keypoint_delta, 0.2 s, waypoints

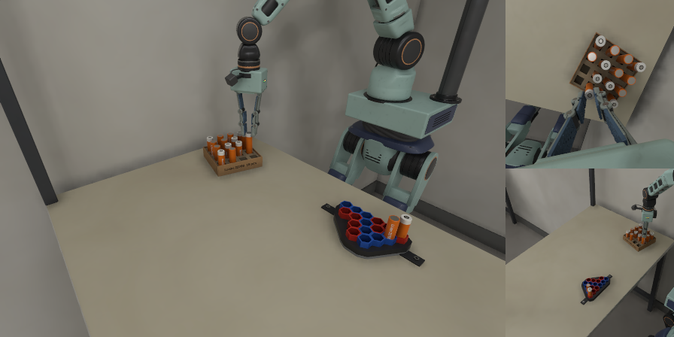R -12 349 862, -1 100 0, -94 0 34, 20. Base. Camera 462, 0 50 87, 100 0 0

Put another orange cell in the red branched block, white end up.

R513478485492500502508500496 B500500500
